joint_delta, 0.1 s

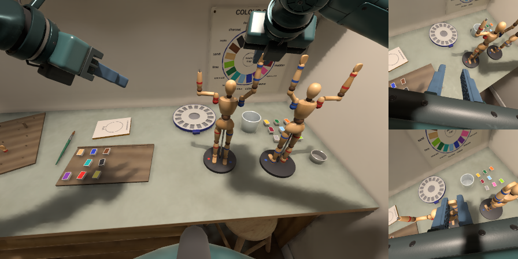R joints 102 39 -73 108 62 -98 74, 539 -163 403, 70 -10 -71, -18 -98 -4, 16. L joints 80 56 -45 125 83 -85 30, 451 163 392, 58 -41 -70, -58 -82 0, 30. Torso joints 412. Base. Head 0 41. Camera 114 0 548, 75 0 -66, 0 -100 0

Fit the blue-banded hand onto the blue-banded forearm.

R502498501496500499497485 L499501500501500500500500 B500500500
